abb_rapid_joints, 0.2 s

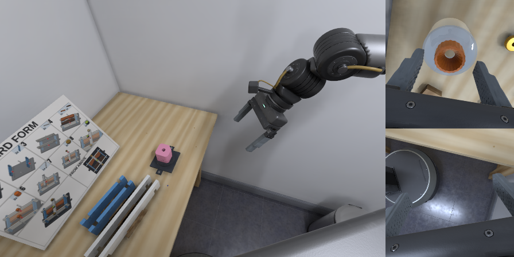R joints 107 63 -107 126 -55 15 73, 435 -262 255, 6 50 -87, 99 -11 0, 110. L joints 76 118 -106 101 -61 1 48, 107 703 105, 0 0 -100, -41 -91 0, 68. Torso joints 790. Base. Head -14 49. Camera 126 -19 684, 64 -16 -75, -25 -97 0
T_ROB_R: MoveAbsJ [106.9,63.0,-107.2,125.6,-55.1,15.2,73.1], vmax, fine, tool0;
T_ROB_R: g_MoveTo 110.0;
T_ROB_L: MoveAbsJ [76.0,117.5,-106.1,101.1,-60.9,0.7,48.5], vmax, fine, tool0;
T_ROB_L: g_MoveTo 67.8;
Set_torso [790.5];
Set_base [0.0,0.0,0.0];
Set_head [-14.4,48.8];

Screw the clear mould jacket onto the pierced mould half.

T_ROB_L: MoveAbsJ [78.4,117.0,-109.1,100.3,-60.1,-0.1,49.5], vmax, fine, tool0;
T_ROB_L: g_MoveTo 63.8;
Set_base [0.1,0.0,0.0];
Set_head [-14.3,48.8];
